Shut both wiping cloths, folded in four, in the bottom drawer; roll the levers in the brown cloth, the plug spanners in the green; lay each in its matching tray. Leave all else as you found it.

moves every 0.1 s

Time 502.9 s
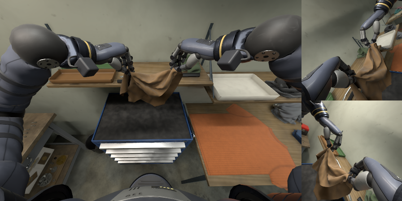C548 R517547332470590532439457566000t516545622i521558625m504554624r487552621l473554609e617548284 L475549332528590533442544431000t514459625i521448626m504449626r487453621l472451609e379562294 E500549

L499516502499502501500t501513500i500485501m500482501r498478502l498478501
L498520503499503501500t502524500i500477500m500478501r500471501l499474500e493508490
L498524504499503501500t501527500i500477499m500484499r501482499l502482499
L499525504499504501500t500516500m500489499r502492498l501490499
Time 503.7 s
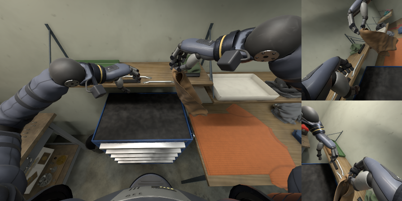C548 R517547332470590532439457566000t516545622i521558625m504554624r487552621l473554609e617548283 L474568335530591529434541437047t515484624i521422625m504423625r488422621l472420609e375572286 E500549

L500526504500505500500
L500526502501505500500
L501527501501505499500
L501527500501504498500
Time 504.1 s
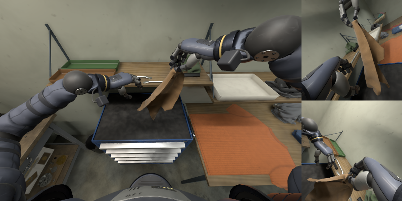C548 R517547332470590532439457566000t516545622i521558625m504554624r487552621l473554609e617548283 L475582337532591526429542443047t515484624i521422625m504423625r488422621l472419609e374577281 E500549

L501526500502503497500
L501526500503503496500
L501527499503504496500
L501527498502504497500
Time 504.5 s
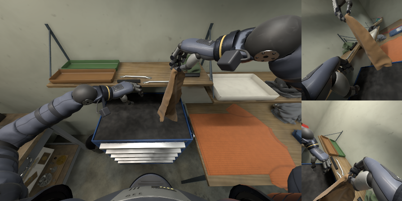C548 R517547332470590532439457566000t516545622i521558625m504554624r487552621l473554609e617548283 L476593337538588528428547449047t515484624i521422625m504423625r488422621l472420609e372582274 E500549

L501524498502503497500
L501521498502502497500
L500518497502502498500
L500513497502502498500
